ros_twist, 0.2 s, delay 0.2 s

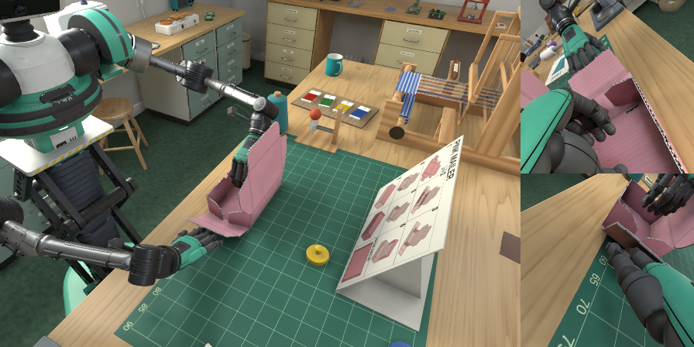R 546 -70 890, -2 13 -99, -11 99 13, 28, tips 55 104 74, 27 143 97, 4 150 106, -18 145 98, -40 123 85. L 513 213 954, 3 -17 -99, -13 98 -17, 34, tips 15 -19 125, 21 -69 125, 4 -69 125, -12 -69 121, -27 -72 109. Base. Camera 949 -414 1615, -39 66 -64, 85 53 3

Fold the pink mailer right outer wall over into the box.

right_twist: {linear: {x: 0.000, y: 0.000, z: 0.000}, angular: {x: 0.00, y: 0.00, z: 0.00}}
right_gripper: {position: 0.028}
right_thumb: {thumb_x: 0.000, thumb_y: 0.000, thumb_z: 0.000}
right_index: {index_x: 0.000, index_y: 0.000, index_z: 0.000}
right_middle: {middle_x: 0.000, middle_y: 0.000, middle_z: 0.000}
right_ring: {ring_x: 0.000, ring_y: 0.000, ring_z: 0.000}
right_little: {little_x: 0.000, little_y: 0.000, little_z: 0.000}
left_twist: {linear: {x: -0.003, y: 0.051, z: -0.069}, angular: {x: 0.08, y: 0.01, z: 0.00}}
left_gripper: {position: 0.026}
left_thumb: {thumb_x: 0.000, thumb_y: 0.005, thumb_z: 0.002}
left_index: {index_x: 0.000, index_y: -0.006, index_z: 0.002}
left_middle: {middle_x: 0.000, middle_y: 0.001, middle_z: 0.002}
left_ring: {ring_x: 0.000, ring_y: 0.000, ring_z: 0.000}
left_little: {little_x: 0.000, little_y: 0.000, little_z: 0.000}
cmd_vel: {linear: {x: 0.000, y: 0.000}, angular: {z: 0.00}}
